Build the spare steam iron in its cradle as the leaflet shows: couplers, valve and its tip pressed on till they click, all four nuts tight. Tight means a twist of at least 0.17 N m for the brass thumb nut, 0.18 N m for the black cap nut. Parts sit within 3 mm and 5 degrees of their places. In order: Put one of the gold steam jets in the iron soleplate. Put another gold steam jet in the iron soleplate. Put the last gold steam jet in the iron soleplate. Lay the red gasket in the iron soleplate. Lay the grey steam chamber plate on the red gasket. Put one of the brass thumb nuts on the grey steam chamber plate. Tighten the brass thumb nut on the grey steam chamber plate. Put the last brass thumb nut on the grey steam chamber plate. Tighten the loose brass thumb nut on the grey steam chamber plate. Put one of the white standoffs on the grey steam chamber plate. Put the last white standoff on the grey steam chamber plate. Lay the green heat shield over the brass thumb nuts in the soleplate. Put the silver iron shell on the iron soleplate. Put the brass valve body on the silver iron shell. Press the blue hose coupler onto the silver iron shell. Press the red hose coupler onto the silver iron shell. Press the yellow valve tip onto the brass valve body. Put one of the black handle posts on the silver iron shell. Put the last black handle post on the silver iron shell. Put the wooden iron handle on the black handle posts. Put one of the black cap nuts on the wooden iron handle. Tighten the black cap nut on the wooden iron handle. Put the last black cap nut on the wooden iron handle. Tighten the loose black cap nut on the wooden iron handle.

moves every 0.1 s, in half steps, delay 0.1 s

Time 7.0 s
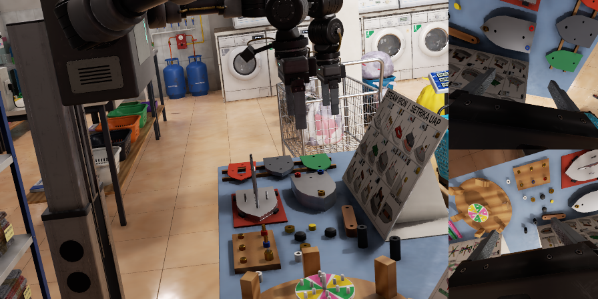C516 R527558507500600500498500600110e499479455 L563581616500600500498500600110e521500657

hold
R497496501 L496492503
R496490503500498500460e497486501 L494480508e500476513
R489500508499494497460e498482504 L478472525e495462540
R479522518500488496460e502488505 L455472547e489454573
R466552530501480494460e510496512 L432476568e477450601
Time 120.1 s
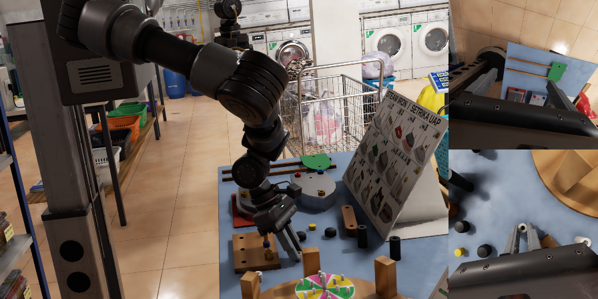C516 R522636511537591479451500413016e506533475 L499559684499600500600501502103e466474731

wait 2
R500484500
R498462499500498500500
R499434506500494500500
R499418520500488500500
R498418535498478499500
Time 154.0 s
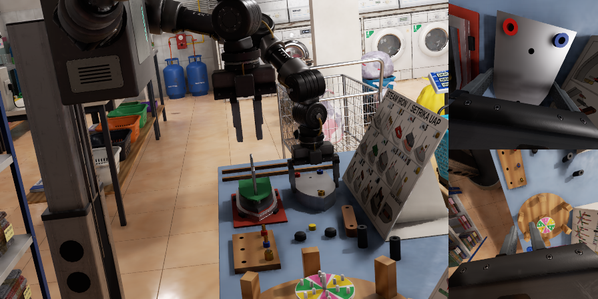C516 R502558483499600499600501501025e471474435 L546632598500600500600500505109e517524636

L500500504
hold
L499500502500500500487
hold
hold
hold
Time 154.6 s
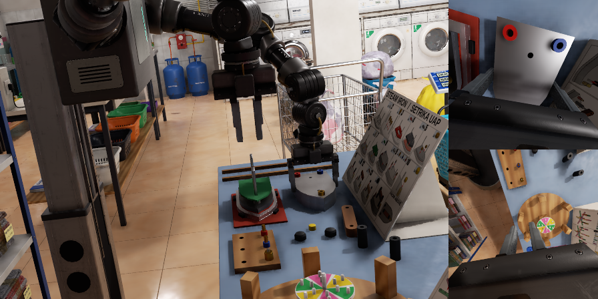C516 R502558483499600499600501501025e471474435 L546632600500600500600500505108e517524638

hold
hold
L500484500
L497464501
L486430502500502500500
L466404505
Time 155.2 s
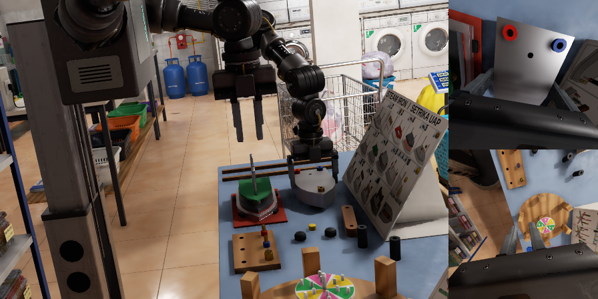C516 R502559483499600499600501501025e471474435 L545628600500600500600500505108e518522639

L449394503500504500500e517420550
L436396501500504500500e513420540
L432400500500504500500
L436404502500504500500
L444418503501504503500
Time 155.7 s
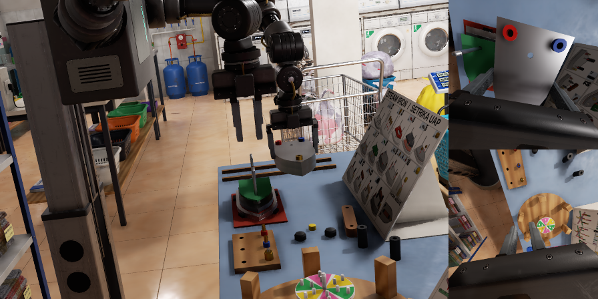C516 R502558484499600499600501501025e471474435 L532604600501600500600499502108e521504650

L455436504501504503500
L470464502
L484488501
hold
L498502499
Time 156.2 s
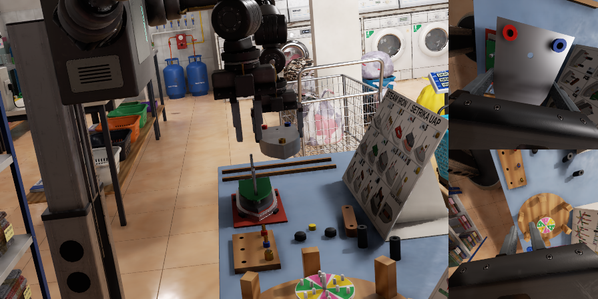C516 R502558484499600499600501501025e471474435 L524594601500600500600500500108e522496654

hold
hold
hold
L488496496
L473496491
